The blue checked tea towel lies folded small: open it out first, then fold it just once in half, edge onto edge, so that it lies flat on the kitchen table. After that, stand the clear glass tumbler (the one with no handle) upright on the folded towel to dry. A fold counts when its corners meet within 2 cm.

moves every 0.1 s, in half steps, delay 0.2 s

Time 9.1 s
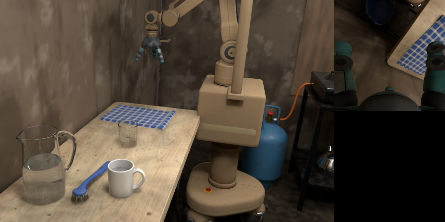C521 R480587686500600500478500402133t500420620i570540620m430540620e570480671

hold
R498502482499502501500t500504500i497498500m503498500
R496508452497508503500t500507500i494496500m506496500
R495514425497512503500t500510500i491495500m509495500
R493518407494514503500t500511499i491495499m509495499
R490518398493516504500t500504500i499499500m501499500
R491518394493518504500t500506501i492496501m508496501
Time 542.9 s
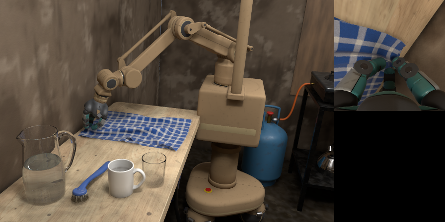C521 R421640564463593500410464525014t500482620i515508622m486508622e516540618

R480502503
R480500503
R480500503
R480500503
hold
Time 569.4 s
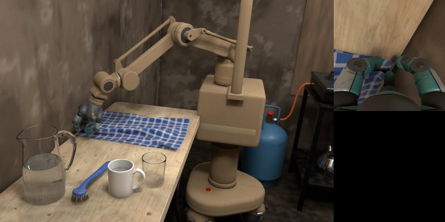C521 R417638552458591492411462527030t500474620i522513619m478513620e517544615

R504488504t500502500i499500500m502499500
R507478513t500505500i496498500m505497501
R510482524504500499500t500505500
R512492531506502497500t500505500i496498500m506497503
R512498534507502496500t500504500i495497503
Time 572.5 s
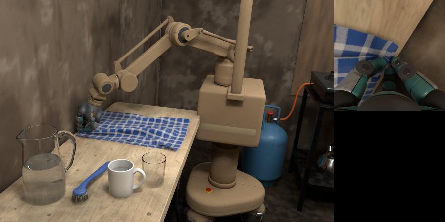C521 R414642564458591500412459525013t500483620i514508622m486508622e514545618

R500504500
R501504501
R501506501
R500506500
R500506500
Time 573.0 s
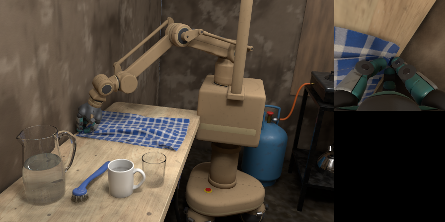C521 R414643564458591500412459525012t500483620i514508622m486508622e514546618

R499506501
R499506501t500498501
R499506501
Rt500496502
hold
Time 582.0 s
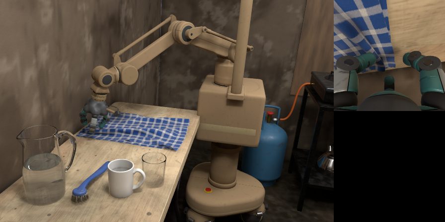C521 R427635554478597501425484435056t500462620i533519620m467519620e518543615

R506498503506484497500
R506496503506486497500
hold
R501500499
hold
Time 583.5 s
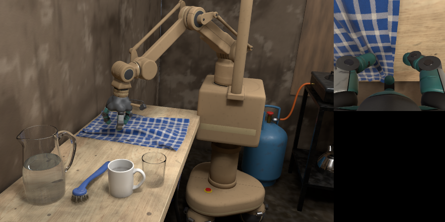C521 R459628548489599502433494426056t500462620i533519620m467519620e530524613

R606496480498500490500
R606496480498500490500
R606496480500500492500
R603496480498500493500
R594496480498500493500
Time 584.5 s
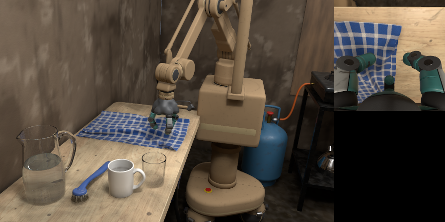C521 R503627540499600500432499426056t500462620i533519620m467519620e548512610

R500500500
R497500503t500498500i501501500m499501500
R479502516500498503500t500495500i504502500m496502500
R458506529500496508500t500492500i507504500m493504500
R444508538500496511500t500490500i509505500m491505500
R440508542502496513500t500488500i511506500m489506500
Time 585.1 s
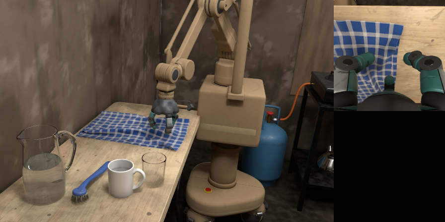C521 R499627543497600500433498425063t500458620i536521620m464521620e547511611

R438508543502496513500t500490500i509505500m491505500
R437508545502496513500i507504500m493504500
R437510545502496513500
R438510543502496513500
R438508543502496513500
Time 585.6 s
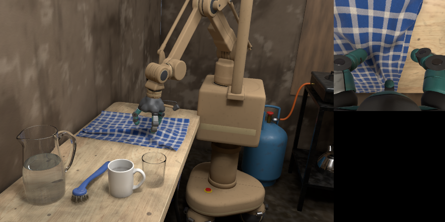C521 R485630553487599501437492423087t500445620i547527620m453527620e542512614

R441508543502496513500
R443512542503498514500
R447516538503498511500
R462524525502498507500
R482534513
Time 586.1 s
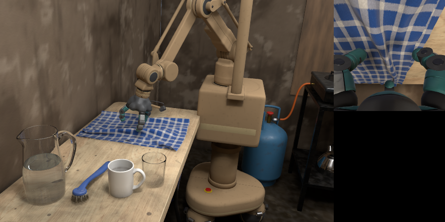C521 R468633565476597502440487421090t500445620i548528620m452528620e535514618

R496538504
R500534500
R500520500
hold
hold
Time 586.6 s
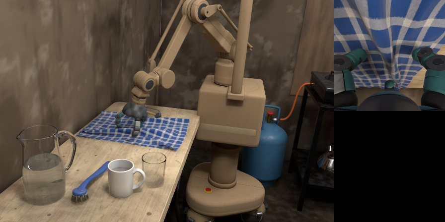C521 R465641566475597502441486421090t500445620i548528620m452528620e531520616

hold
R501500501
R501502501
R500504500
R500506500
R500506500
R500504500
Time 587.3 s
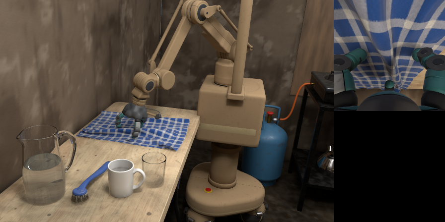C521 R465642566475597502441486421090t500445620i548528620m452528620e531520615

R500504500
R501506501
R500500500
hold
R500500500
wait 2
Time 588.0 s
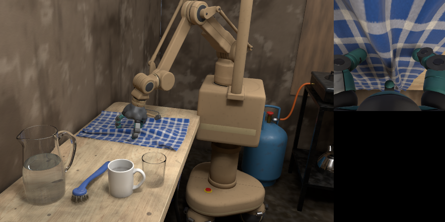C521 R465643566475597502441486420090t500445620i548528620m452528620e531521615

Rt500499500
hold
R500502500
R501504501
hold
R500504500
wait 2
R499504499500500503500t500496500i502501500m498501500
R499504496t500491500i506503500m495503500
R497504494t500486499i510506499m492505499
R496504496t500482499i515509499m490506500
R496504496t500483498i515509498
R496504493t500487498i514508498
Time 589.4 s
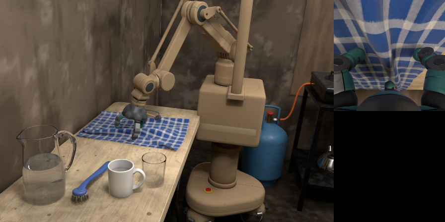C521 R465643565474597502441486420101t500438619i551530620m447531620e531521615

R496504493i511506498
R496502493t500497500i508505498
R497502494t500506502i495497501m504498500
R497502494t500515503i482490503m512493501
R497500497499500501500t500523503i472484502m522487500
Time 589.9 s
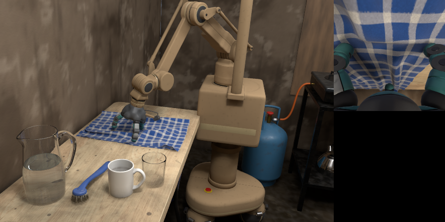C521 R464643564474597502441486420127t500423618i566538618m441534620e531522614

Rt500524502i470483499m524486498
Rt500516500i480488498m515491498
R499504499t500514498i488493497m509495497
Rt500501498i509505500m490506500
Rt500494499i514508501m486508501
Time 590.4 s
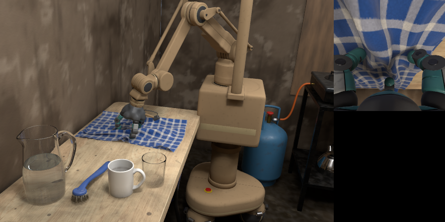C521 R464643564474597502441486420070t500447621i536521619m464521619e531522614

Rt500487499i517510501m483510501
Rt500483499i514508500m486508500
Rt500480498i514508499m488507499
Rt500481498i513508499m491505500
Rt500486498i512507499
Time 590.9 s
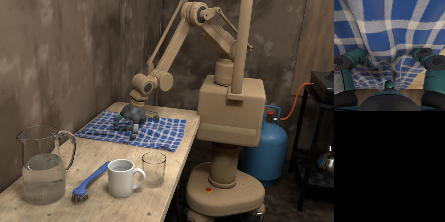C521 R463643564474597502441486420099t500438619i551529620m448530620e531522614

Ri510506498m497502500
Rt500497499
Rt500501501
Rt500504502
Rt500505502i502501500
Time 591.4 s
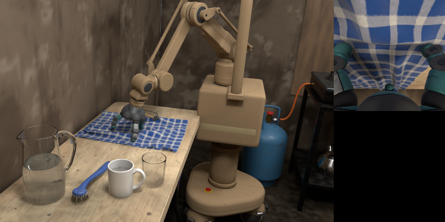C521 R463643564474597502441485421125t500422617i563536619m441534620e531522614

Rt500507502i501500500
Rt500507502i499499501
Rt500507501i497498500
Rt500507501
Rt500506501i496498501
Rt500505501i497498501
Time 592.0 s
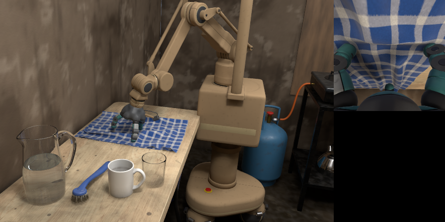C521 R464643564474597502441486420120t500429619i563536619m441534620e531522614

Rt500505501i497498501
hold
Ri497498501
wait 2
Ri498499500
Rt500502500
R500496500
R500480500
R497464500t500499500i501500500
R491458497500502500500t500498500
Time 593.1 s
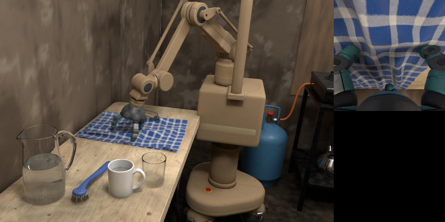C521 R464643564474597502441486420114t500434620i558534620m441534620e531522614

R477462492500504497500
R456470485500506494500
R440474481498506493500t500499500
R433476480498508493500
R436478480500508494500
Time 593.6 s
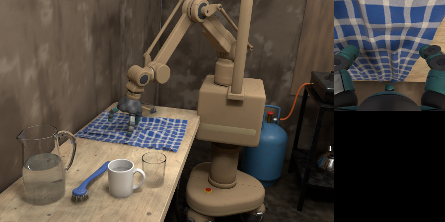C521 R459634562476597503439487422115t500433620i558534620m441534620e531519617

R446482484500506494500
R462488488499504496500
R482492493
R496496499
hold
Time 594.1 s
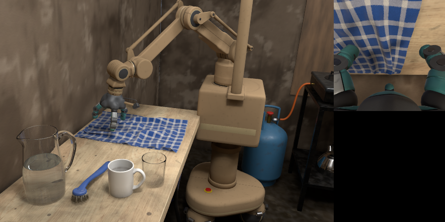C521 R444629557483598504434491426115t500432620i559534620m441534620e525527616

hold
R519502524500500497500t500503500i497498500m502499500
R536502549500500494500t500506500i494497500m505497500
R548500566498500493500t500509500i492495500m508495500
R552502570498500493500t500511500i490494500m510494500
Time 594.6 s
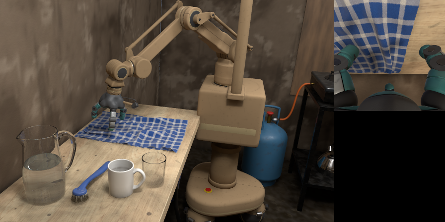C521 R445629558483599503433491426114t500432620i558534620m441534620e525526617

R555504573498500493500t500511500i490494500m510494500
R555502573500500492500t500511500i490494500m510494500
R555502573500502492500t500512500i490494500m510494500
R555502573500502492500t500512500i490494500m510494500
R553502574498500490500t500503500i498499500m503498500
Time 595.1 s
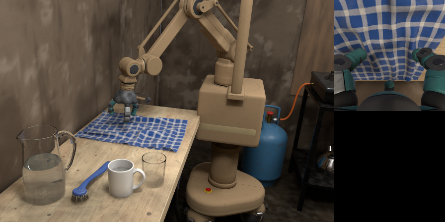C521 R458629576489599502433494426086t500447620i546526620m453527620e529514625

R553502574498500490500t500506498i492495498m508495498
R553502571500500492500t500502500i499499500m502499500
R552502570500500492500t500504500i496498500m504498500
R543502559498500493500t500506499i493496498m508496498
R532502545500500494500t500501500i499500500m501499500
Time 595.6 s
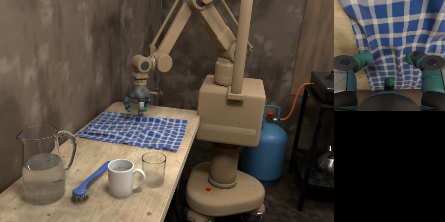C521 R472630595495600500432497426064t500458619i536521619m463521619e533505633

R517502522t500503499i497498499m504498499
R507500507t500499501i502501501m498501501
hold
hold
R480500478499496499500t500498500i502501500m498501500
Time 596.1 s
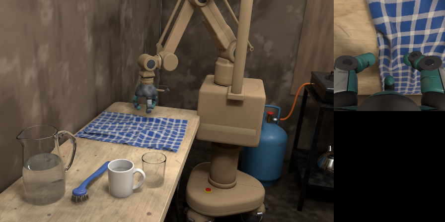C521 R479631605499600500432499426057t500461619i534519619m467519619e534502637

R460500455496492499500t500494500i505503500m495503500
R444500437493490499500t500491500i507504500m493504500
R440500433493488499500t500489500i510505500m490506500
R438500429493488499500t500489500i510506500m489506500
R437500427493488499500t500489500i511506500m489506500
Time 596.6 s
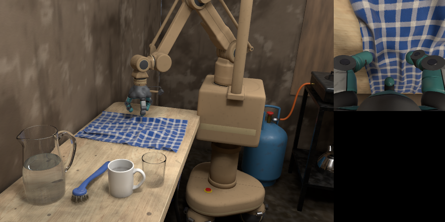C521 R469631593501600496438498422073t500452620i540523619m460523620e530507634

R437500427494488500500
R437500427494486500500
R438500426493486499500
R435500426492488500500
R437500427492488500500
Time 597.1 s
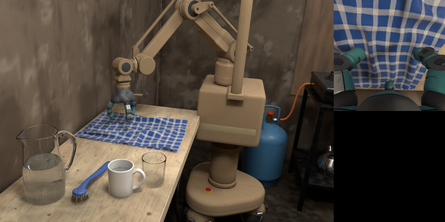C521 R454631576503600493446495416095t500442620i550529619m450529620e524516628

R441502432493488499500
R451512444494490500500
R464522460496494501500
R476530473
R483536483
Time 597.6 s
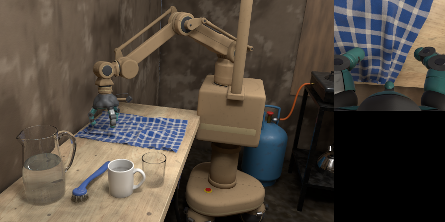C521 R439633559506599488455492411097t500441620i551529619m449529620e516537621

R487536487
R490532490
R494520494
hold
hold
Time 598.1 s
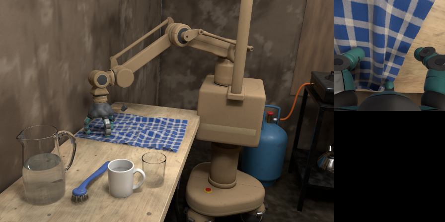C521 R435641556505599487455491411097t500441620i551529619m449529620e514546619

hold
R500502500
R500506500
R500510500500500497500
R500510500
hold
